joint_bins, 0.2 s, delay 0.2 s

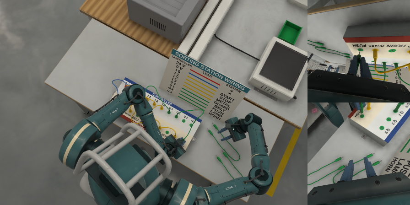R joints 83 47 -113 70 123 -79 54, 445 -292 102, -38 33 -86, 65 76 0, 31. L joints 77 -11 -122 107 28 -81 116, 321 -126 91, 60 -24 -76, 38 93 0, 10. Torso joints 476. Base. Camera 57 -96 1511, 25 13 -96, 49 -87 1

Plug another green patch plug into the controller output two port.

127 133 123 130 145 141 141 71 129 128 129 129 129 128 128 0 127 128 128 128
